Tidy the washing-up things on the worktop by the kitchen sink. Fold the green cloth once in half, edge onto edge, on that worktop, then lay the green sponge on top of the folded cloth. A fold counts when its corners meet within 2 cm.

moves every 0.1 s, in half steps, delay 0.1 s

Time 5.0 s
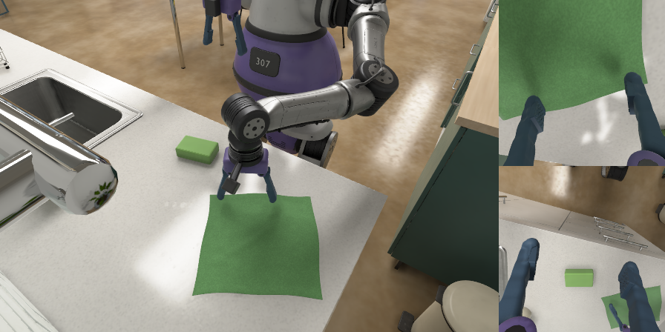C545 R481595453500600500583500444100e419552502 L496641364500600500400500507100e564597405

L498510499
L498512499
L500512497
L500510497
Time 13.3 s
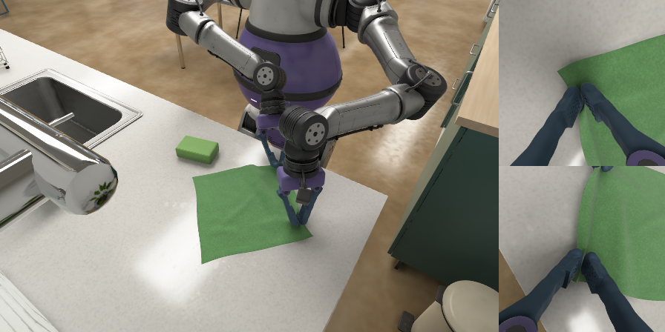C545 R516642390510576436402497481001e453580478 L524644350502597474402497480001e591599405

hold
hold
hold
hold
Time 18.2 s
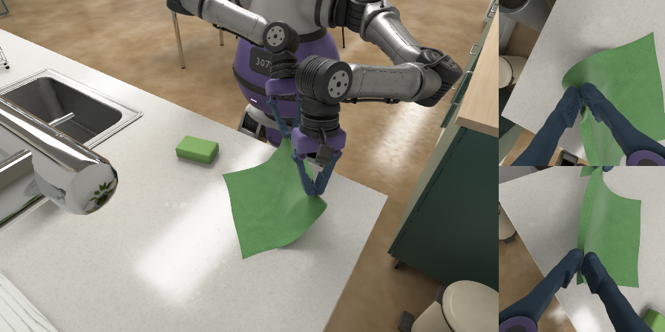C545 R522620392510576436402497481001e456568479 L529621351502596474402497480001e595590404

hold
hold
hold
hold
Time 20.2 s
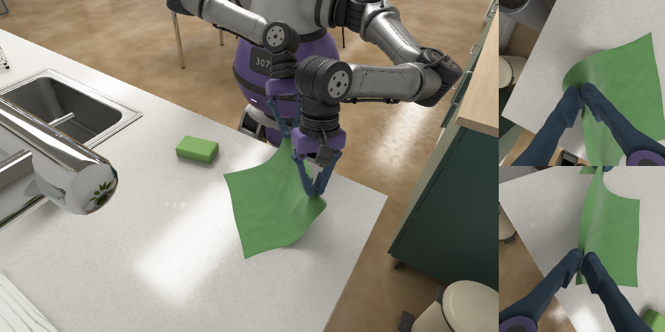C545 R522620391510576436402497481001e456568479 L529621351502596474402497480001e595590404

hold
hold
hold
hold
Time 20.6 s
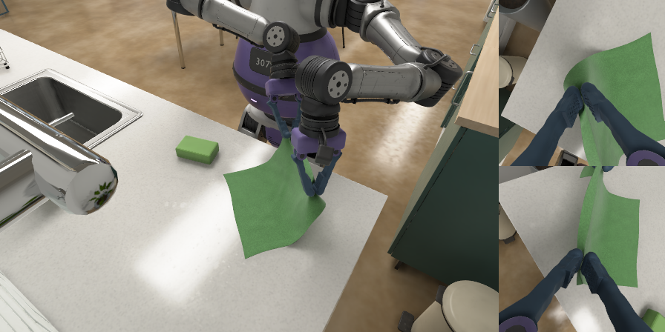C545 R522620391510576436402497481001e456568479 L529621351502596474402497481001e595590404

hold
hold
hold
hold
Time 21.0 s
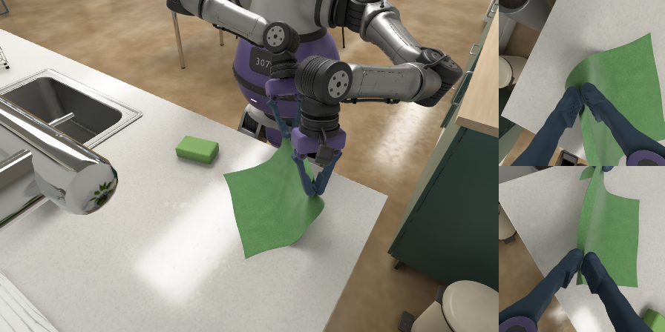C545 R522620391510576436402497481001e456568479 L529621351502596474402497480001e595590404

hold
hold
hold
hold
hold
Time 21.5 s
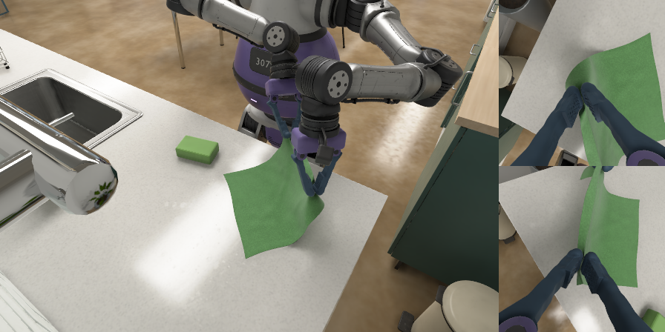C545 R522620391510576436402497481001e456568479 L529621351502596474402497480001e595590404

hold
hold
hold
hold
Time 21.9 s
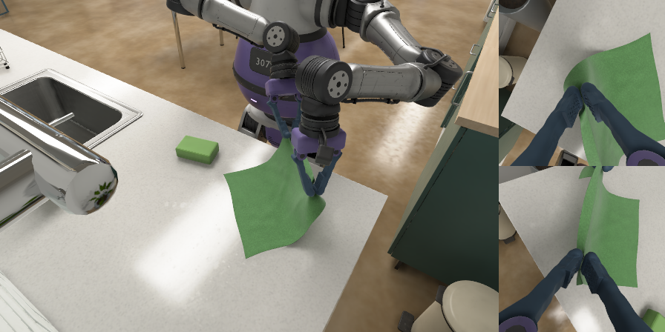C545 R522620391510576436402497481001e456568479 L529621351502596474402497480001e595590404

hold
hold
hold
hold
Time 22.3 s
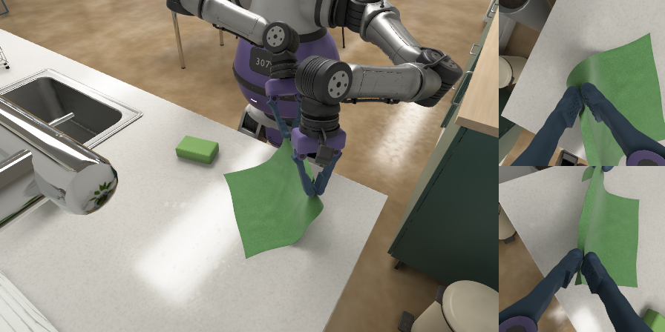C545 R522620391510576436402497481001e456568479 L529621351502596474402497480001e595590404

hold
hold
hold
hold
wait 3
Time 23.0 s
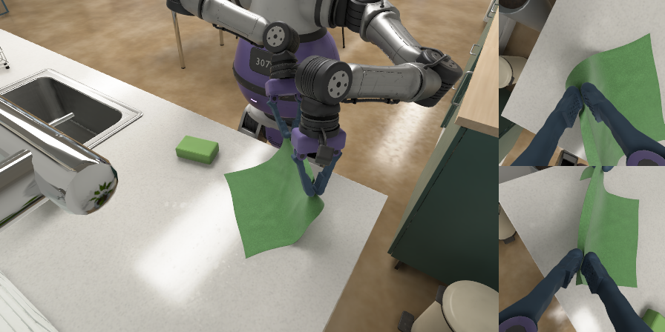C545 R522620391510576436402497481001e456568478 L529621351502596474402497480001e595590404

hold
hold
hold
hold
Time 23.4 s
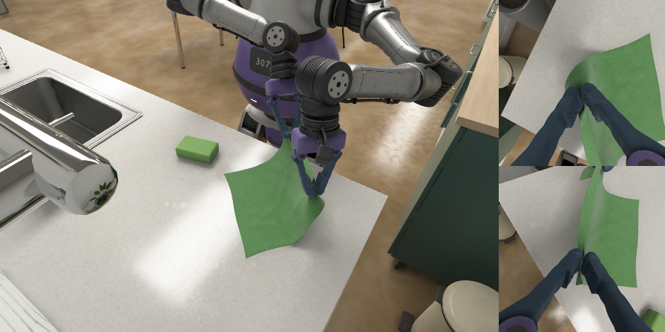C545 R522620391510576436402497481001e456568479 L529621351502596474402497480001e595590404

hold
hold
hold
hold
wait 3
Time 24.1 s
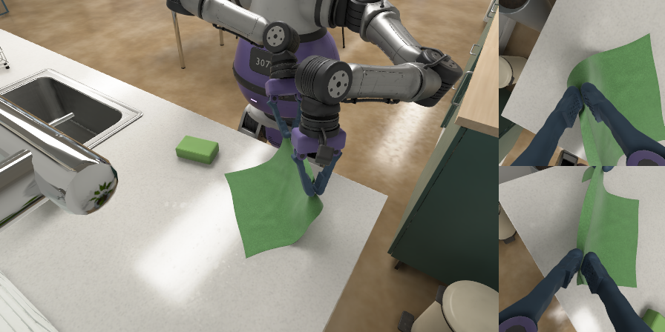C545 R522620391510576436402497481001e456568479 L529621351502596474402497480001e595590404

hold
hold
hold
hold
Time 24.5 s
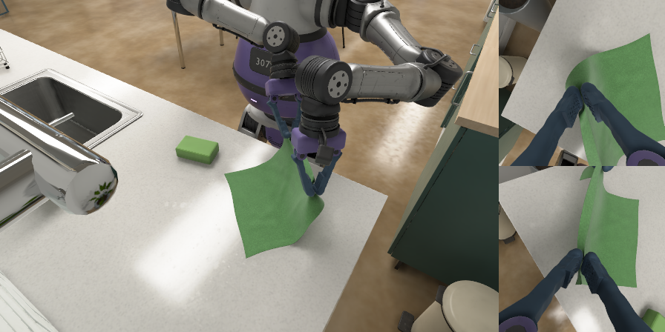C545 R522620391510576436402497481001e456568479 L529621351502596474402497480001e595590404

R480498493500498500500 L482500493501498498500
R458498488501496498500 L463500488501494498500
R442504485501494496500 L449506483500494500500
R438512484501492496500 L445516482497494503500
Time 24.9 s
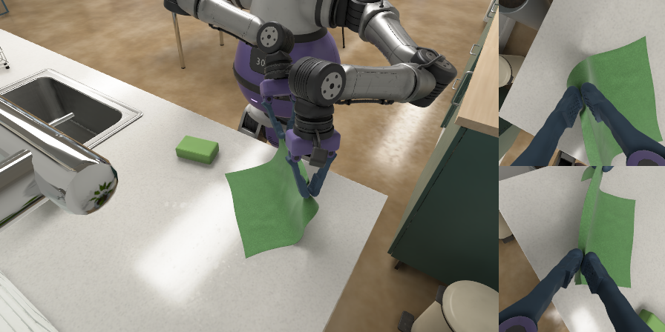C545 R517620390511577437402497479001e452569479 L526621349503597475402497478001e590590404

R439526485501494496500 L446530483497496513500
R443538486 L450542484495498522500
R448548487 L455550485493500523500
R451552490 L456550487495500519500
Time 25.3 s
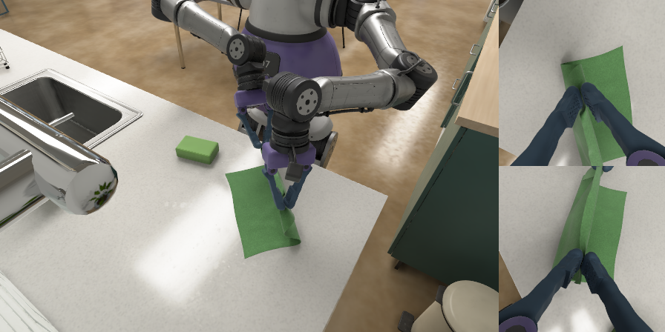C545 R504625387516576437403500475001e443574481 L514628346496596473404489475001e582592403

R451554490 L458548488495500512500
R455550491 L461544488
R465542492 L469536490
R475530495502500501517 L478526495500500500517
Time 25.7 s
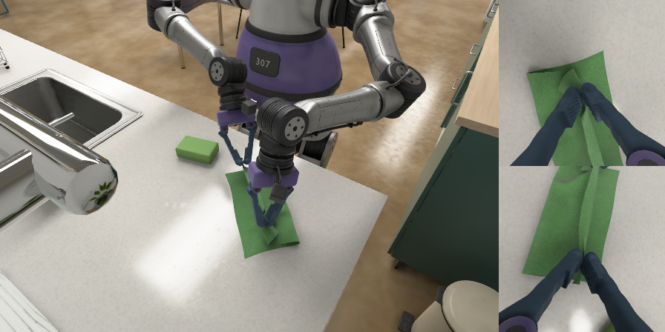C545 R493637384516576437403500475001e438581483 L504638343487595470405479476001e577598404

R486516498 L491514498
L498504499
hold
hold
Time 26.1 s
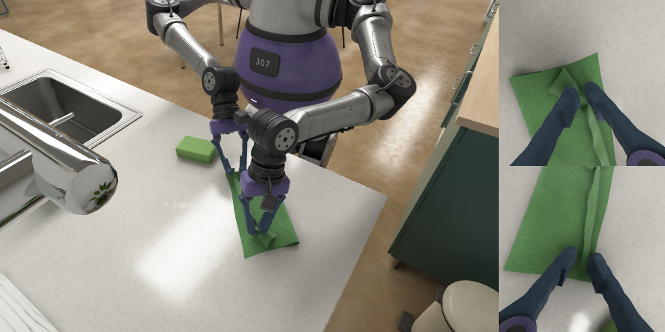C545 R490641384516577438403500475018e437584483 L502642342487595470405479476018e574599404

hold
R500500500 L498500499
R490502497 L490500497
R481506495 L480502496
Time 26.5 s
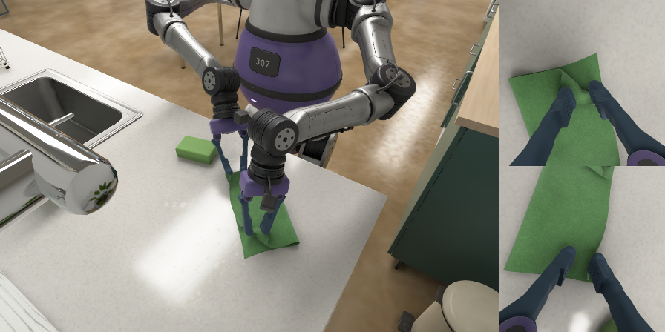C545 R490641384516577438403500475018e437584483 L501642342487595470405479476018e574599404

R477508493 L468506494
R478508495 L465508492
R477506493 L467504493
R477500493 L472498492
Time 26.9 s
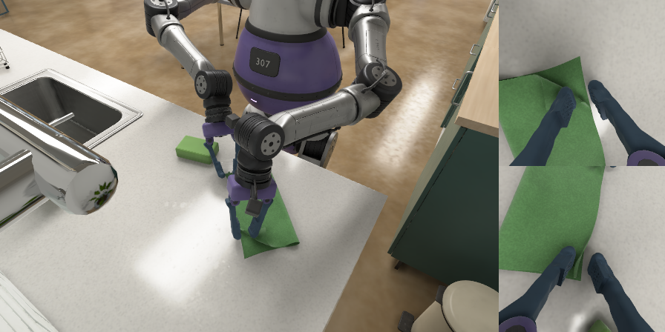C545 R485643382516577438403500475018e436585484 L494643341487595471405480476018e566598405

R487480497 L487480497
R503464503500500500494 L505464497499500502494
R522468511 L528468485
R534484516500500500492 L544486472500500500491
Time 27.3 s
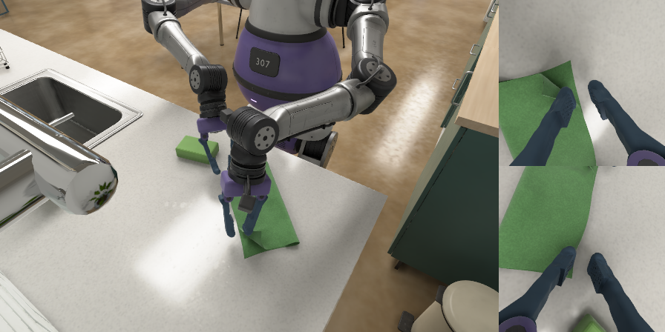C545 R483638382516577438403500475013e434584485 L493638339486594470405479476018e563595405

R531502516 L544504466
R521514512 L533516467
R503524505e501504498 L511524478
R490530499 L491530489e476514506
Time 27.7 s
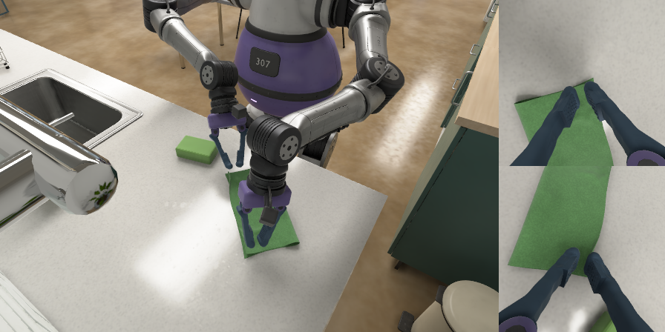C545 R489639385516577438403500475009e435582484 L501639333487595470405479476009e566594405

R483526496 L483528496
R480520496 L481520497
R485514496 L487512497
R493510499 L491510498
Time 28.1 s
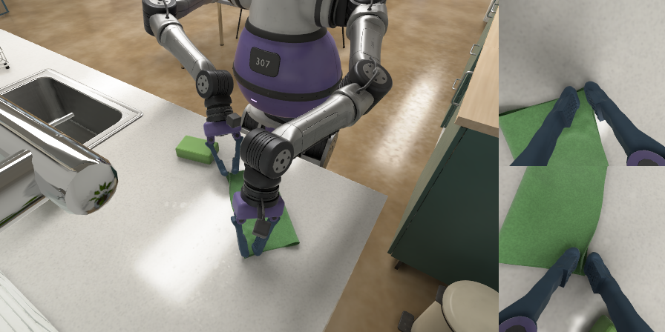C545 R485644384516577438403500475009e434585485 L498645331487595470405479476009e561596406

R498506499
hold
R500502500
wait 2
R498496499
R495492496
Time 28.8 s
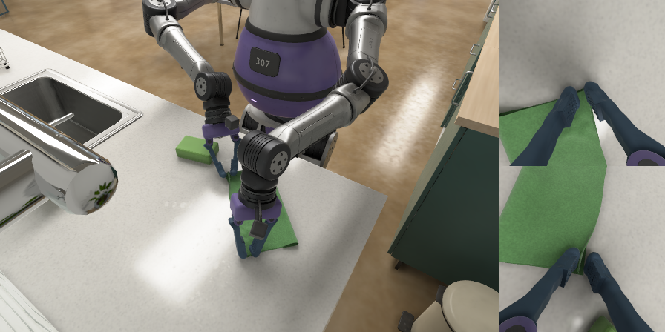C545 R485645384516577438403500475009e434586485 L497645331487594470405479476009e559596406

R488494495
R484500494
R485504496
R491506498
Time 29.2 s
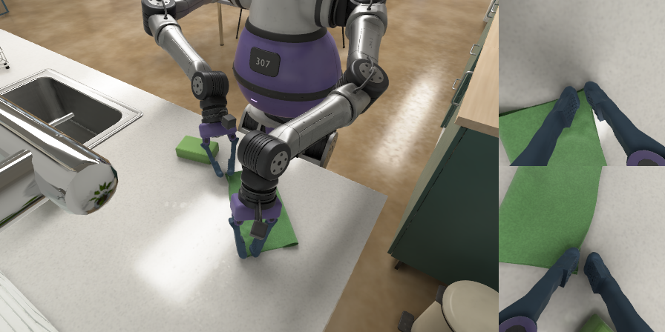C545 R483644384516577438403500475009e433585485 L497645331487594470405479476009e559596406

R496506499
hold
hold
hold
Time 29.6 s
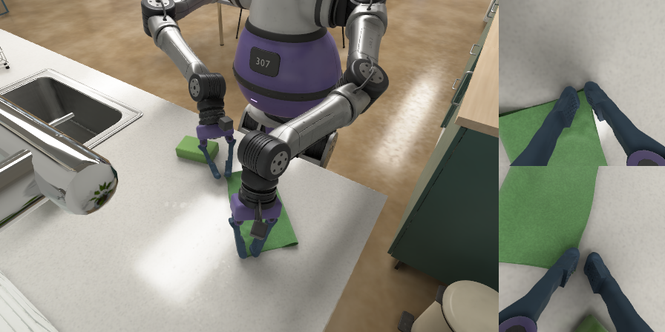C545 R481645383516577438403500475009e433586485 L497645331487594470405479476009e559596406

R499476504500500500510 L502478501500500500510
R497448513500500500523 L501452508500500500525
R494428532504502501500 L495436525502494501500
R492424550510500503529 L484438544506488500533
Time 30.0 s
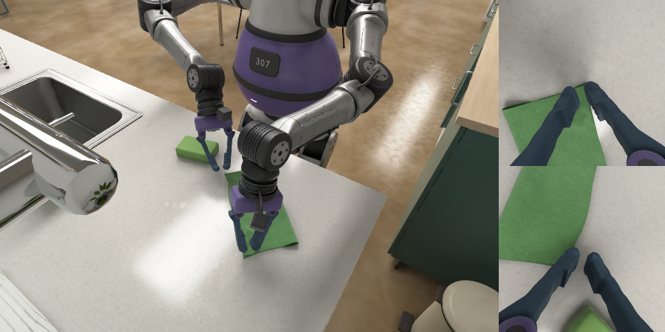C545 R481638385516577438403500476009e431583486 L497639333487594470405479475015e561595406

R485432571522500505500 L473458563508478499500
R483444588530500507534e474434528 L462480583510470501508
R483452598535500508500e476440529 L460494591513466500500
R482454600535500508511 L458496593514466502508
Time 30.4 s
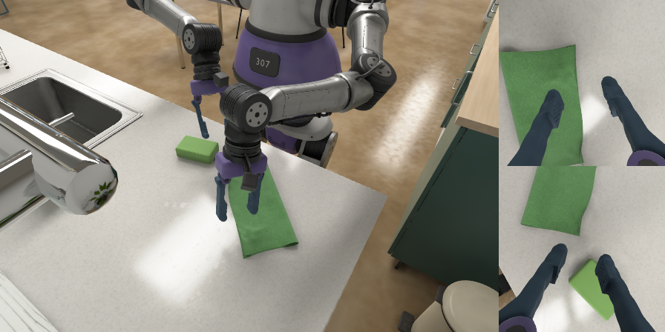C545 R478623402512587452403500476043e424570492 L491631348492596474412481457050e562593405

R482452600535500508500 L454496595514466502500
R483452598535500508505 L454496595516466500509
R484452599535498508500 L456494593514466499500
R483454598535498508504 L456494593513466500508
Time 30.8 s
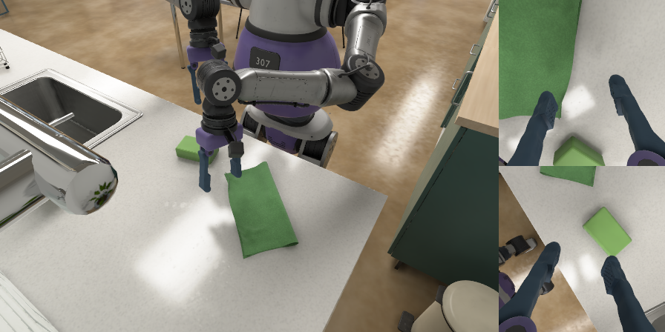C545 R474613424506596474403500476054e419559499 L481630369497598482426486434067e556594407

R483456588533500507500 L456494593514466502500
R485462576529500506500 L456494593514466502509e467490511
R491474558522500505500 L456494593513466500500e469472508
R494482535513500503500 L458494590513466500506e475466508
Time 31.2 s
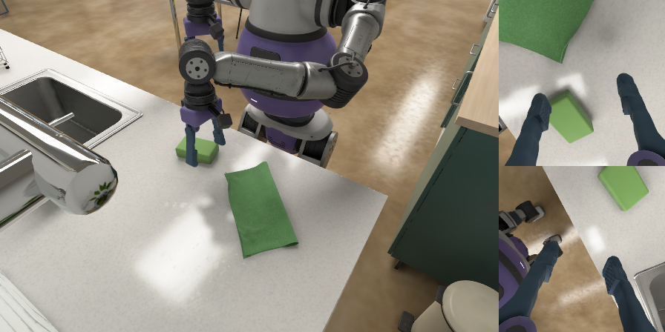C545 R470604442501600495403500476058e417552504 L471628390500600491446493416084e548594410

R499490517507500501500 L462500583513468500500e473480511
L467508567512472502500
L481524541507484501500
L491534516
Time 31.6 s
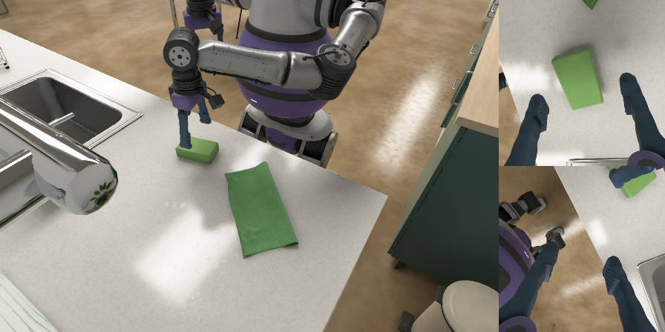C545 R470602446500600500403500476058e417551506 L464629406500600499466499406090e542590412

L498526506
hold
hold
hold
hold
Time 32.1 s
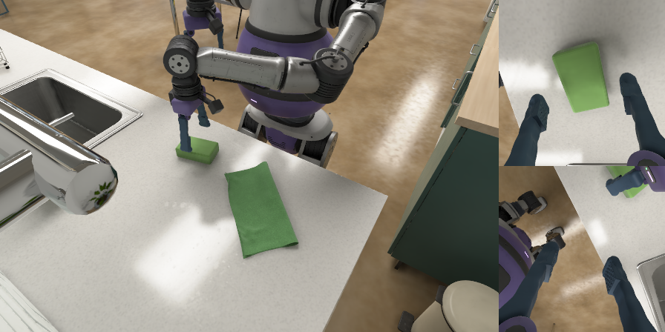C545 R470602445500600500403500476058e417551505 L463633408500600500467500406090e541593412

L500516497
L500532497
L500542497
L500542500500498500500
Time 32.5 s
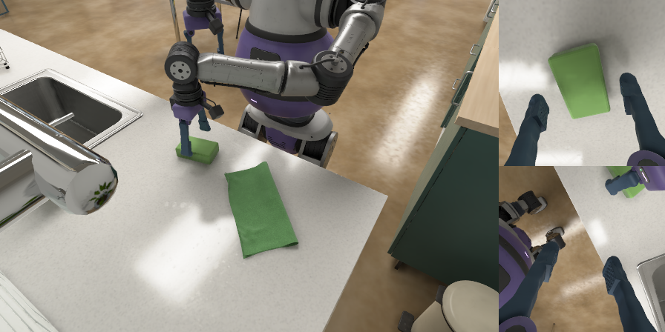C545 R470602445500600500403500476058e417551505 L463638407500600500467500406090e542595413

L500536500
L500528500
L498516499
hold
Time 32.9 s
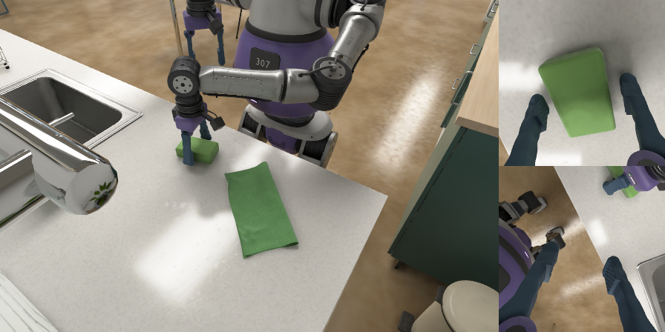C545 R470602445500600500403500476058e417551505 L463645407500600500467500405090e542598413

hold
L502500501500500500461
hold
L500500500
